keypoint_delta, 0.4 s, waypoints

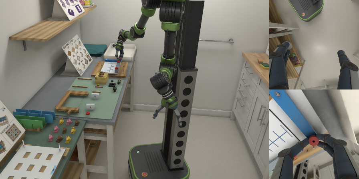R -124 868 2342, 1 100 3, 54 -3 84, 17, tips 0 -21 144, 12 14 146, -12 14 146. L 203 781 1160, -1 100 6, 88 4 -47, 126, tips 0 75 145, 12 -74 147, -12 -74 147. Base. Camera 949, 1 46 89, 100 -3 0

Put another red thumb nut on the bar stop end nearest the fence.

R499501501506500515499501482t500514496i500488495m500489496 L500500500 B500500500
